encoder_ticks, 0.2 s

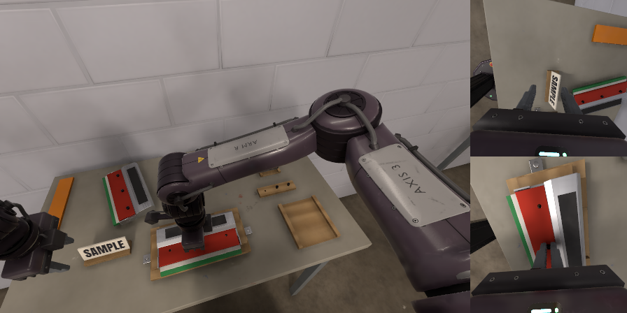R joints 94 0 -109 95 -70 2 93, 378 68 52, 0 0 -100, 100 4 0, 8. L joints 122 94 -123 131 -84 -9 47, 351 368 124, 16 3 -99, 97 17 16, 50. Torso joints 795. Base. Camera 135 -6 628, 69 -8 -72, -11 -99 0
3119,2044,805,3126,1246,2075,3104,8,3431,3115,652,3539,1090,1944,2581,50,795,0,0,2048

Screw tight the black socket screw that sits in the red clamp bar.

3123,2043,798,3124,1256,2079,3227,0,3430,3115,651,3538,1092,1943,2580,50,796,0,0,2048
